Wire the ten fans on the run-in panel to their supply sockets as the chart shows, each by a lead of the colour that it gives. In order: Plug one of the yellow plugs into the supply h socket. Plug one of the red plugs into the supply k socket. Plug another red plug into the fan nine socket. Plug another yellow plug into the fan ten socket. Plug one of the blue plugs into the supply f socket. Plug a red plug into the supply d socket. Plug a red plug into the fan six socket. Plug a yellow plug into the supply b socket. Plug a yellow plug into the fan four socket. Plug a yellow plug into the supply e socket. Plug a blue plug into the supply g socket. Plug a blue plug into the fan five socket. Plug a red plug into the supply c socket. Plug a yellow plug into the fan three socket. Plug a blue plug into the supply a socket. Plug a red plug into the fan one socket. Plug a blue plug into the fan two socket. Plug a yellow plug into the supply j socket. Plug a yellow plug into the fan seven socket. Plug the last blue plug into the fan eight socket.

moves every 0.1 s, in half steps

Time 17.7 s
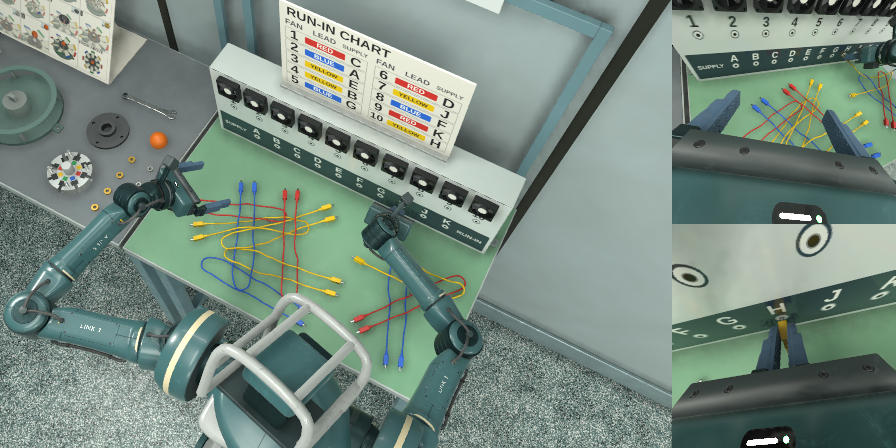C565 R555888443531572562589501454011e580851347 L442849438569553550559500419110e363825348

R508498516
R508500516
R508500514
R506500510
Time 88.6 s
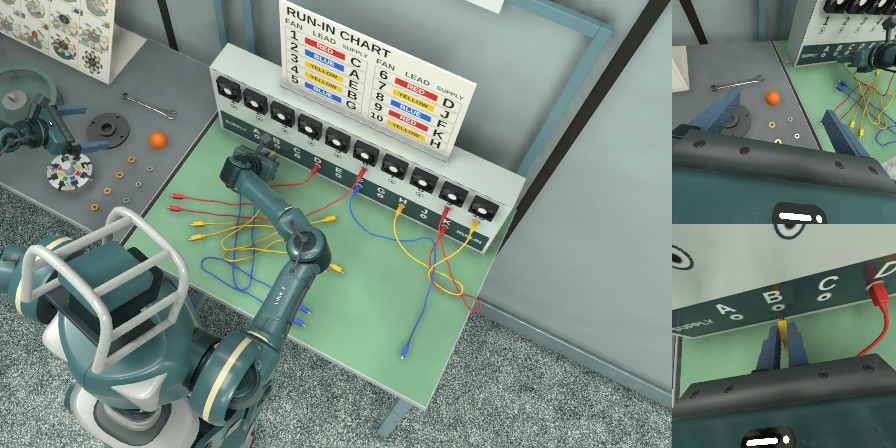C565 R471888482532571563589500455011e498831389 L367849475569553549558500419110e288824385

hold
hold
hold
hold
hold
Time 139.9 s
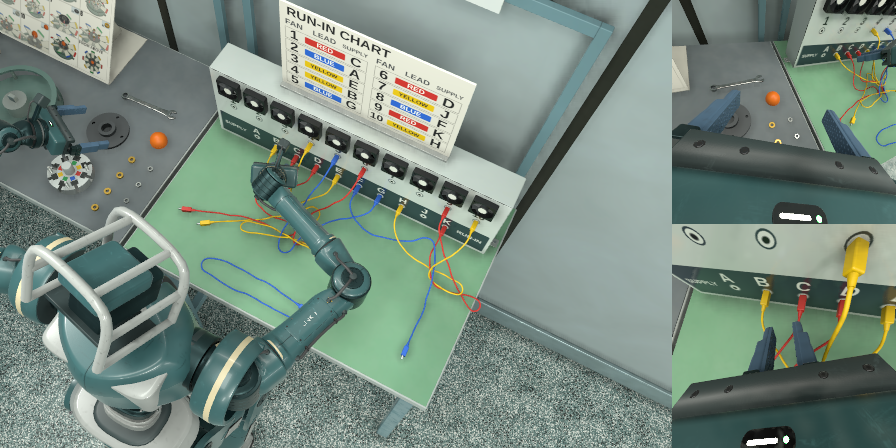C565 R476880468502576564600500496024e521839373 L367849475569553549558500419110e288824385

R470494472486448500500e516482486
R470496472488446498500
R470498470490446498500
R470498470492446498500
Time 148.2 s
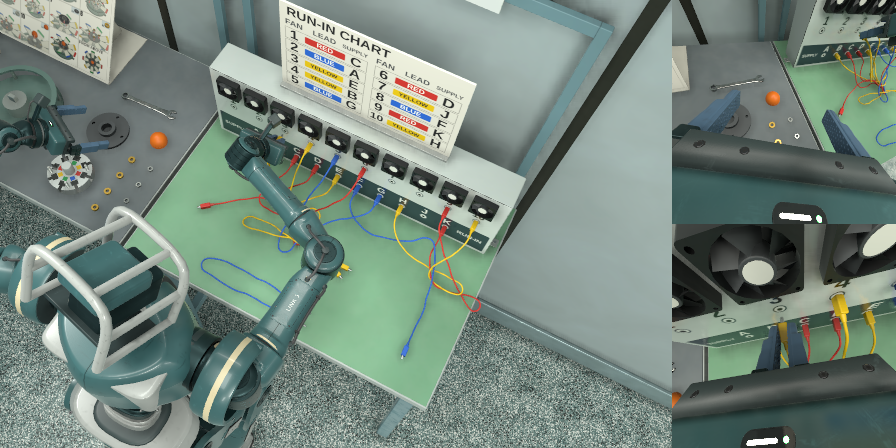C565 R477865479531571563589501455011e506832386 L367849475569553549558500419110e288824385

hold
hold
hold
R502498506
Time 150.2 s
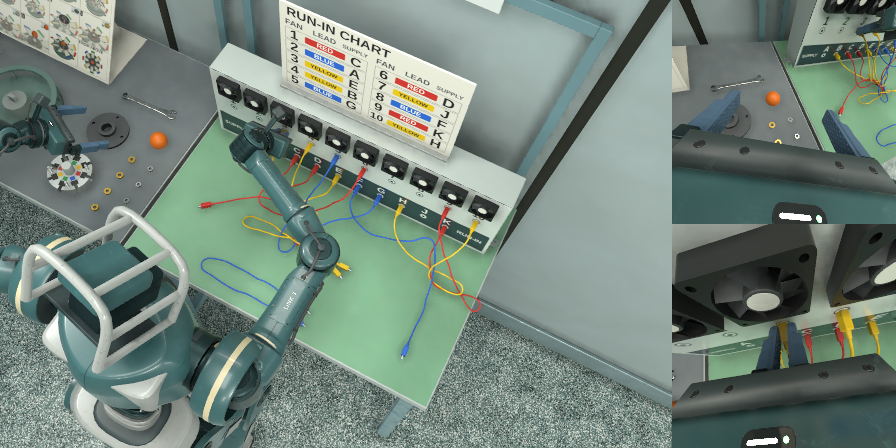C565 R479864484532571563589501455011e503832387 L367849475569553549558500419110e288824385

hold
hold
hold
hold
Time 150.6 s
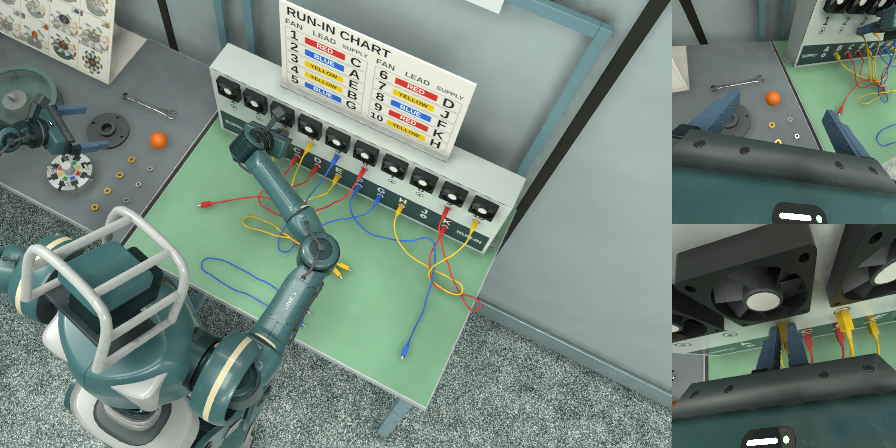C565 R479864484532571563589500455011e503832387 L367849475569553549558500419110e288824385

hold
hold
hold
hold
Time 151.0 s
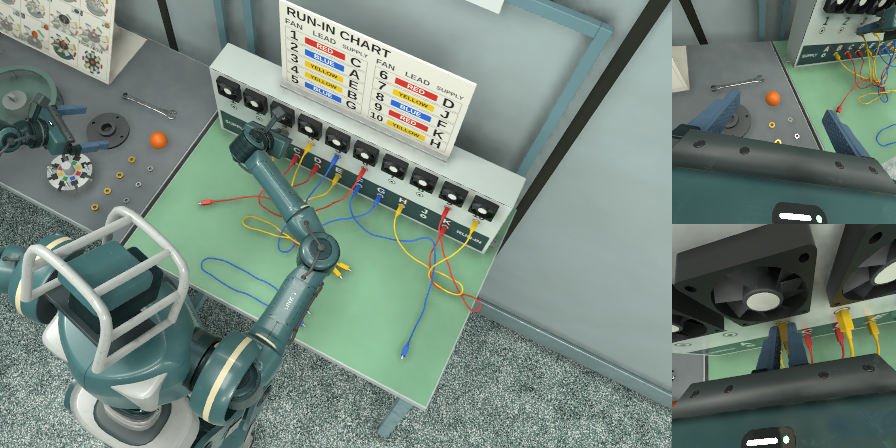C565 R479864484532571563589500455011e503832387 L367849475569553549558500419110e288824385

hold
hold
hold
hold
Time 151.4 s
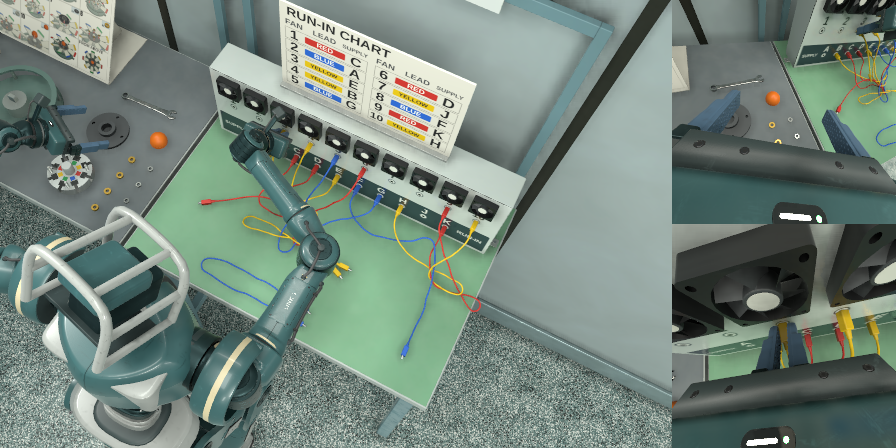C565 R479864484532571563589500455011e503832387 L367849475569553549558500419110e288824385

R498500498500500500514
R498500498500500500513
hold
hold
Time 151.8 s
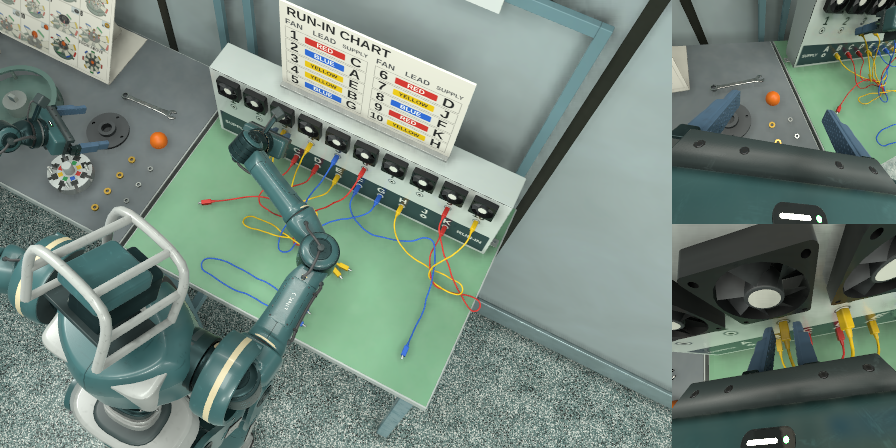C565 R479864484532571563589500455025e503832387 L367849475569553549558500419110e288824385

L502500500500500500460
R498492492 L522502486500504500460
R496482482 L548504468498510502460
R504470460500496500500 L572510450496518506460
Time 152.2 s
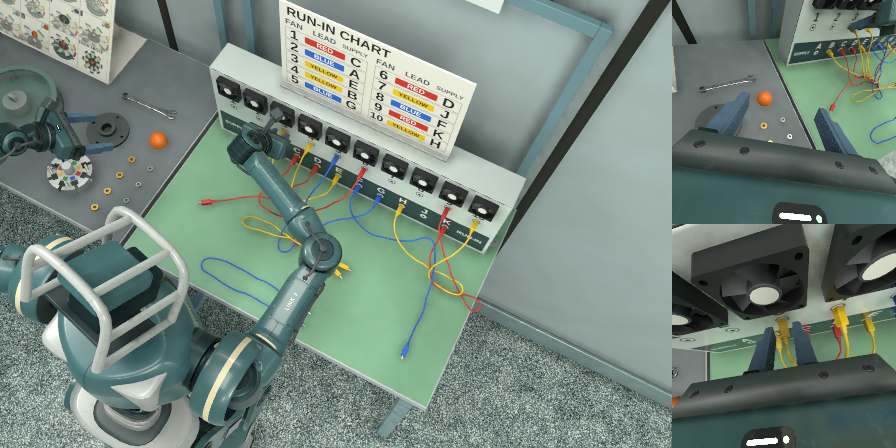C565 R478862482532571563589501455024e504831386 L371850471570554547556499417088e288824386

R514464438498492500500 L584518440496524510460
R528466420494486502500 L590522436494528510460
R540470410490482506500 L588522434494528510460
R552478406488478506500 L586524434494528512463
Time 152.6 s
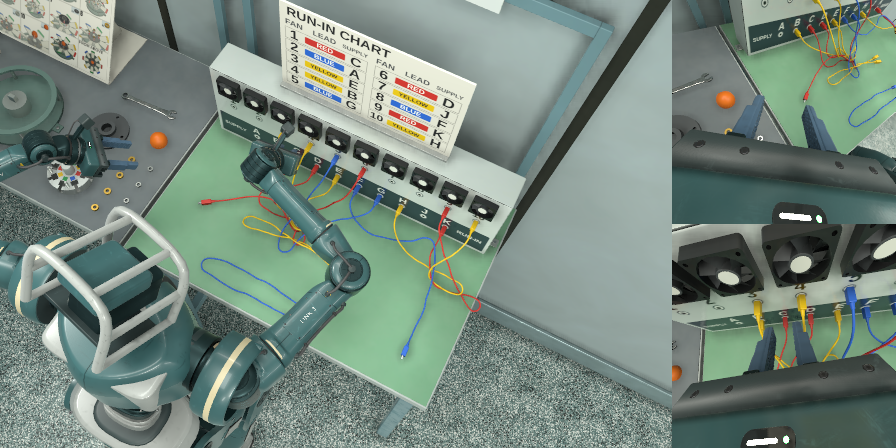C565 R485855464523574563594501465024e519828376 L392855457573562529536500407047e291824396

R558484404490476504500 L588526432496528512500
R560490408498476500500 L588526432496528512500
R560492412508478498500 L588524432498528512500
R562492416518478496500 L586522434498528510500
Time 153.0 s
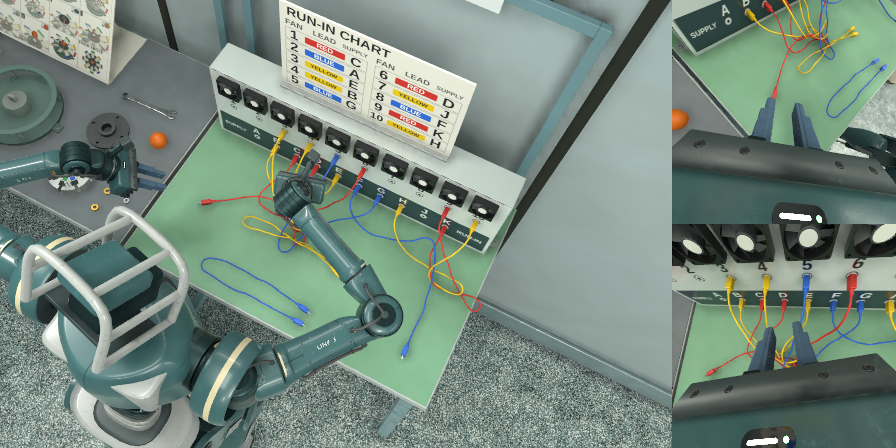C565 R497852444512573568598501482024e535830354 L411860442572569512516500401024e299829413

R564490418528476496500 L584522434498528508500
R562490416532478496500e538512332 L584524434500528506500e574526580
R562490414530482496500 L584524434500528506500
R564492414520486498500 L584524436500526504500
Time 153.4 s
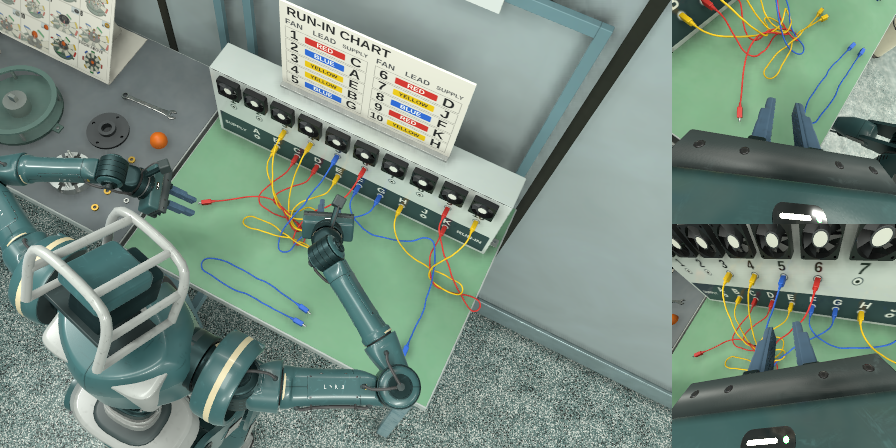C565 R511850426503556583600500497024e544833319 L430865428569572497496500400024e315836431

R566496412510490500500 L586526438500526502500
R568498410504494500500 L586524438500528500500
R570496412502498500500 L582522436500528500500
R570494412 L582522436500528498500e606522532
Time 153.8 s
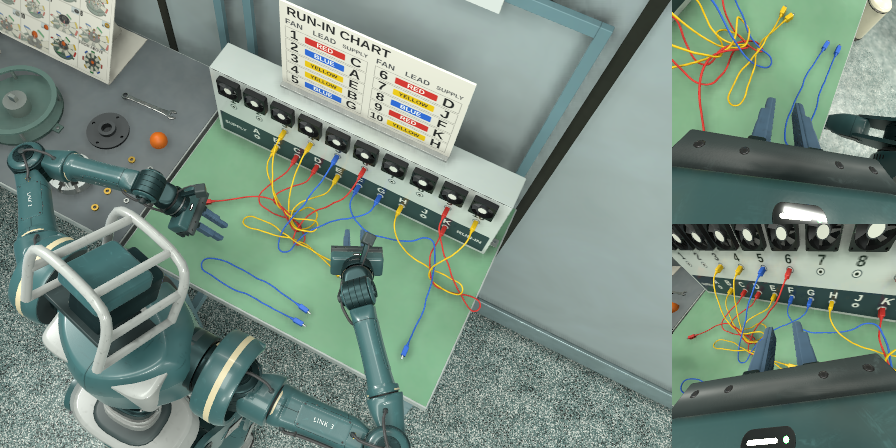C565 R526849407500553585600500500024e538829289 L448871415566573483475500403024e337843443

R572496412 L584524436500528496500e604522524
R574500414 L584528436498528496500e604526514
R576502416 L582532436498528498500e606530504
R568502428e460500450 L582534438498526498500e604526496
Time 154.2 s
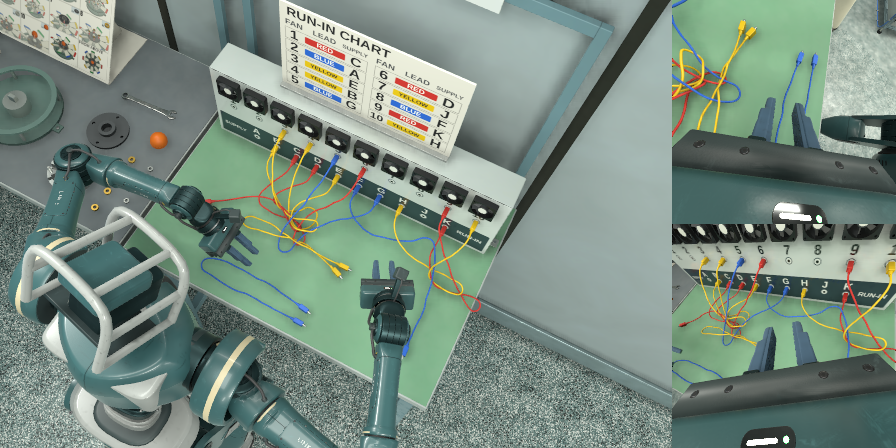C565 R542849389500553585600500500024e526824270 L466877401562571468455499411024e361848446

R558502442 L582538440500526498500
R536502466 L570540450500522498500
L554540462500514500500
R500500500 L532526478
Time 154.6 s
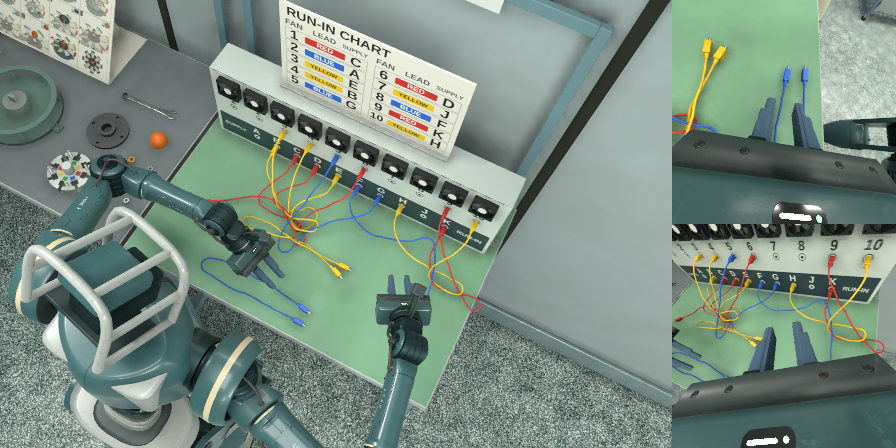C565 R548849383500553585600500500024e522825265 L480885391557571460443499418024e379853443

hold
L502500500500500498500
L500500502
hold
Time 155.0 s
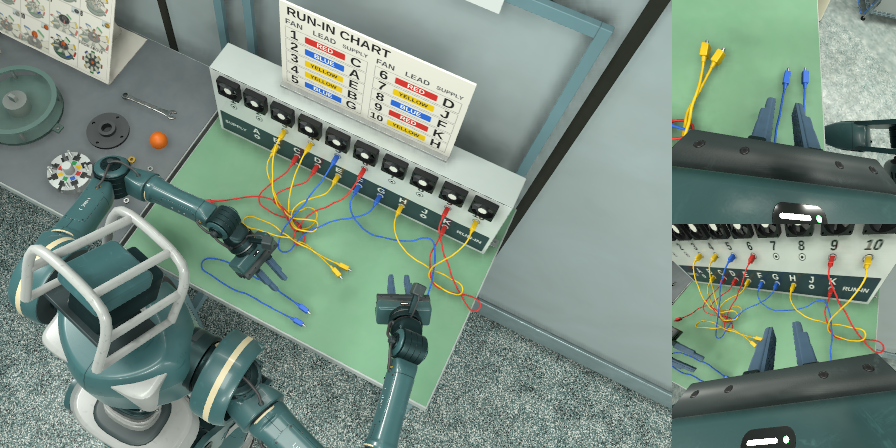C565 R548849383500553585600500500024e522825265 L481886390558571460443500418024e381854443

hold
hold
L524512482
L548526462
L556536454500502500500
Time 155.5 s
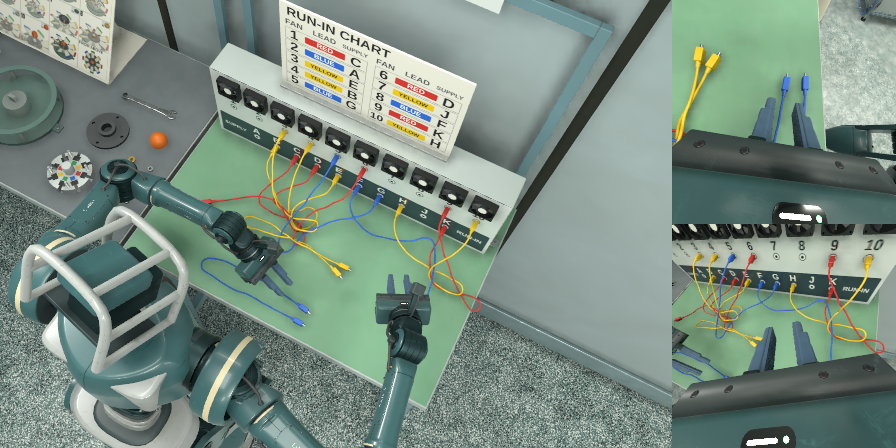C565 R548849383500553585600500500024e522825265 L486888387558571459443500418024e387856440

L550540462500502500500
L538538472
L526534480
L516524488
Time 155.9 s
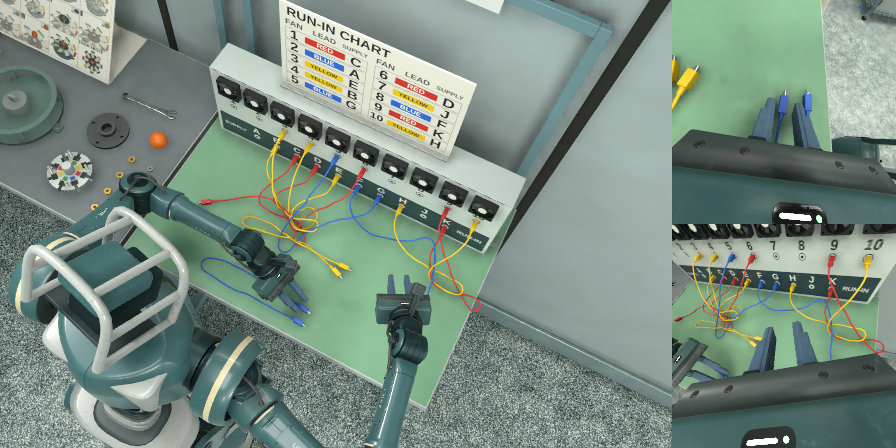C565 R548849383500553585600500500024e522825265 L495897380557571459442499418024e396860435

L508516494500500500476
L504508496
hold
hold
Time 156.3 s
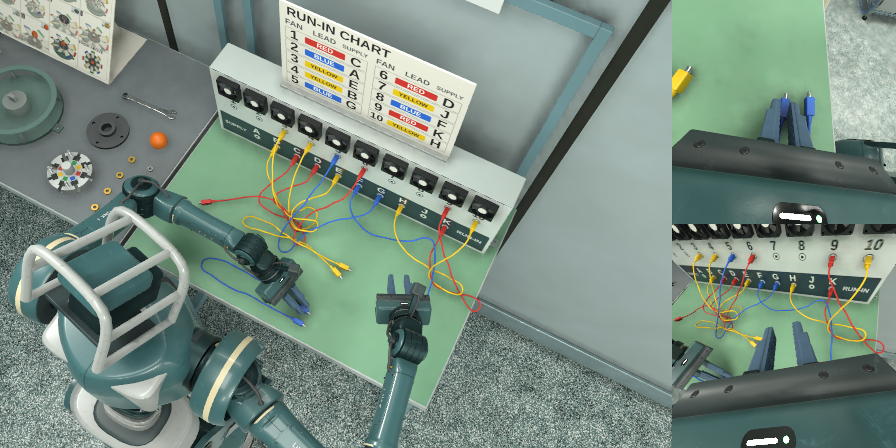C565 R548849383500553585600500500024e522825265 L496899379557571459442499418011e397861434

L500498500
L498486502
L496470506
L488448516500496500500
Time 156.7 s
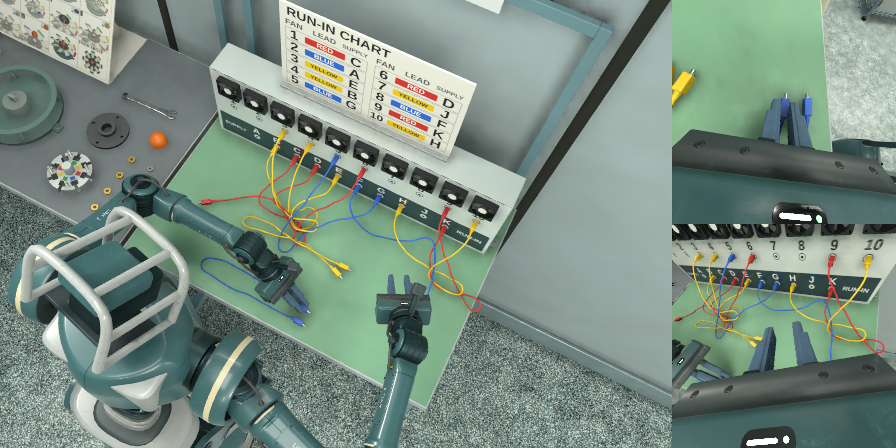C565 R548849383500553585600500500024e522825265 L496897379557571459442499418011e397860435

L482430526502490500500
L474422544502476504500
L470422558504462508500
L464430572504454510500
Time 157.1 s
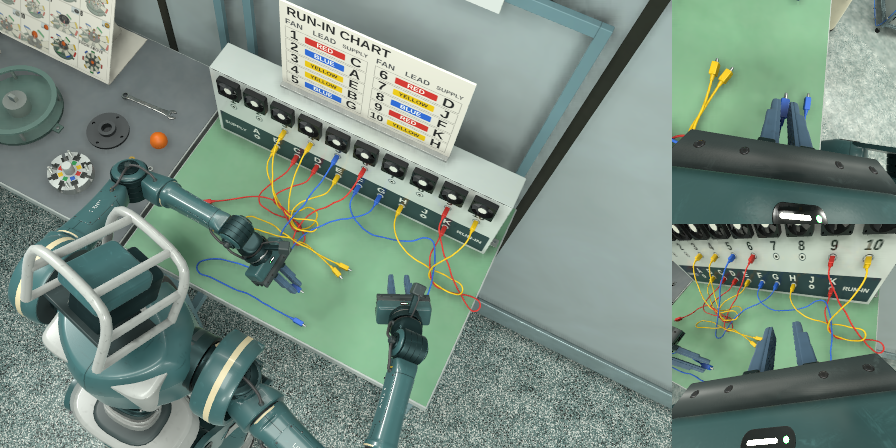C565 R548849383500553585600500500024e522825265 L490880388562573470457500410011e392851440

L462440580504454512500
L466458572502462512500e470454520
L476474556502472508500
L486488532502484504500
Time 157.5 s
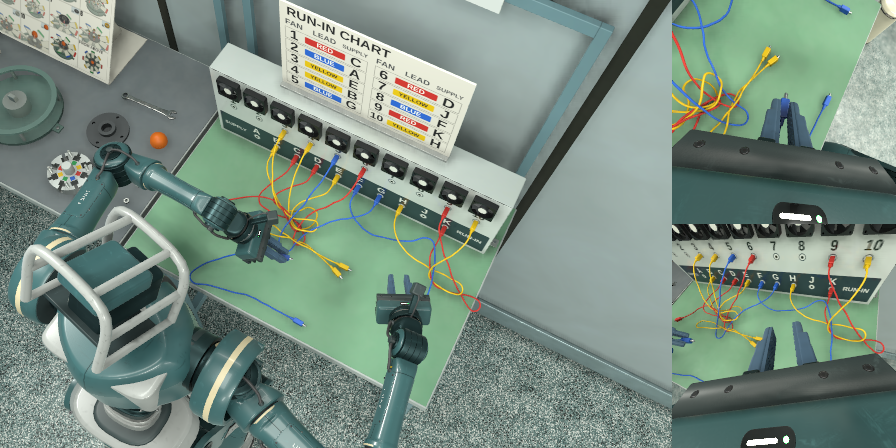C565 R548849383500553585600500500024e522825265 L483870403562578490484499401011e385841445

hold
hold
hold
hold
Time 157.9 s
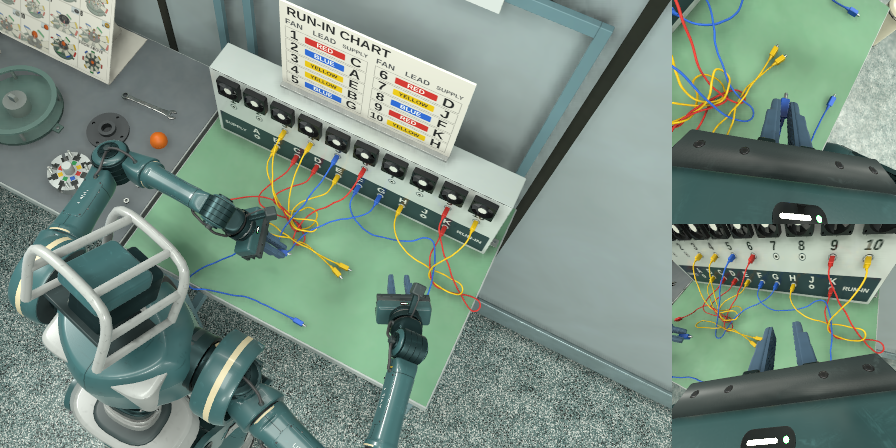C565 R548849383500553585600500500024e522825265 L482869404562578491487500401011e384841445

L494496520500492504500
L486488544500482506500
L472482572500468506500
L458480590500458506500
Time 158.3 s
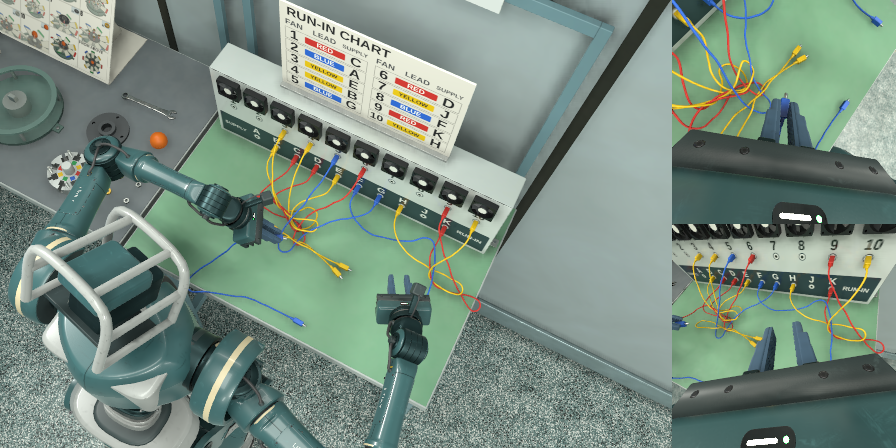C565 R548849383500553585600500500024e522825265 L478867416559581502504499400011e381839446

L452482598500454506500
L452486600500452504500
L452494600502452500500
L450502600502452496500
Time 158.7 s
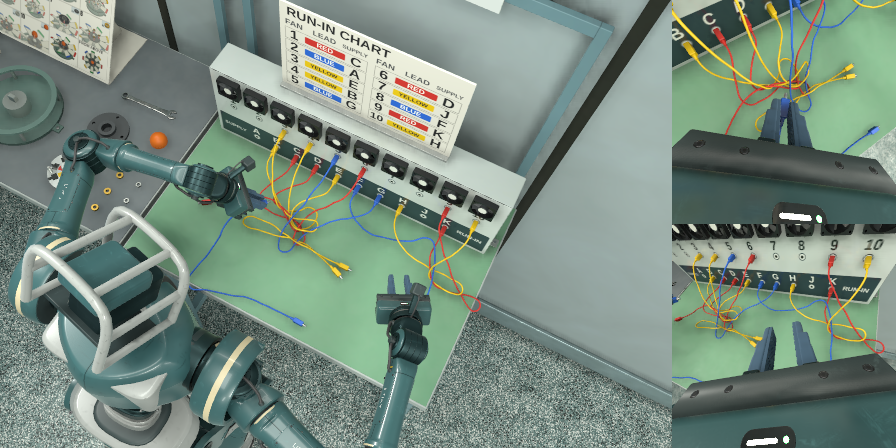C565 R548849383500553585600500500024e522825265 L467864437554581522538500408011e370836448

L448510600504452492500
L448516600506452492500
L454522600508452492500
L464530600510452490500e476514496
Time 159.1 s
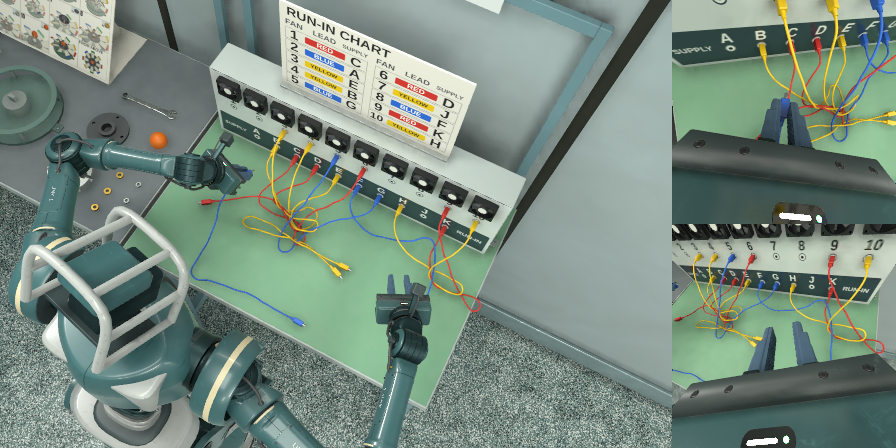C565 R548849383500553585600500500024e522825265 L457868458547577544568500427011e359839448

L474540602510452492500e488516498
R500502500 L484546600510454492500
L494552590508464496500
L504552576504474498500
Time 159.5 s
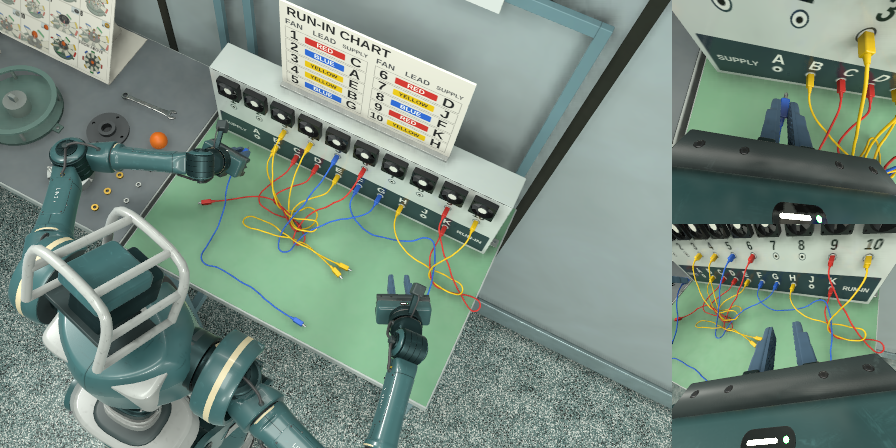C565 R548849383500553585600500500024e522826265 L454877477536572560586500449011e360843447

L512548560502484498500
L516542546
L514534532
L510524520
